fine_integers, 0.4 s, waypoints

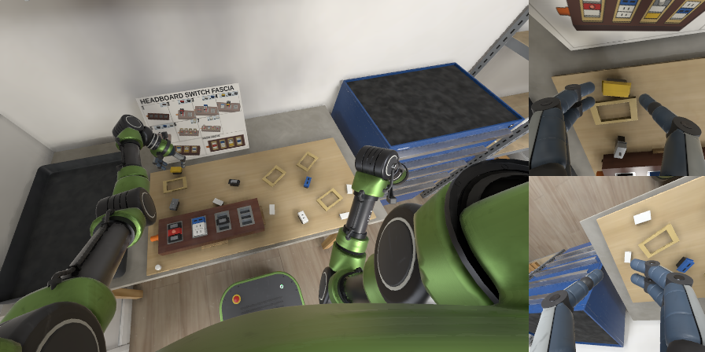R 338 -463 201, 16 -19 -97, 25 96 -14, 38, tips 0 -28 145, 12 27 146, -12 27 146. L 689 244 73, 0 0 -100, -22 -98 0, 61, tips 0 40 146, 12 -38 147, -12 -39 147. Base. Head -14 59. Camera 100 -16 833, 50 -12 -86, -24 -97 0
33776,-46302,20057,3570,29298,-2491,3782,0,-2802,14540,1151,2698,14630,-1152,2682,14637,68889,24443,7328,-31194,3422,20,6138,0,3998,14557,1152,-3849,14698,-1151,-3851,14698,0,0,0,-2426,10288

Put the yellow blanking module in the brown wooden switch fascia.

33777,-46305,20059,3569,29297,-2495,3789,0,-2776,14534,1152,2708,14624,-1151,2674,14630,68811,24409,4931,-31280,3432,55,6188,0,4019,14559,1152,-3879,14701,-1151,-3879,14701,0,-20,-2,-2398,10290
